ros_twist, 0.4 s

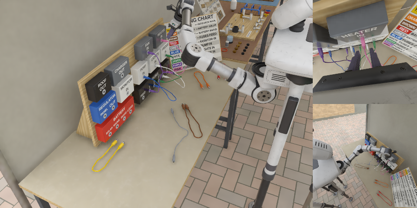R 827 -240 355, 46 0 -89, 0 -100 0, 28. Base. Camera 145 1166 1051, 39 -69 -61, -88 -46 -4

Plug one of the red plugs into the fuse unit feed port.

twist: {linear: {x: -0.163, y: -0.040, z: 0.050}, angular: {x: 0.00, y: 0.04, z: 0.19}}
gripper: {position: 0.033}
cmd_vel: {linear: {x: 0.000, y: 0.000}, angular: {z: 0.000}}
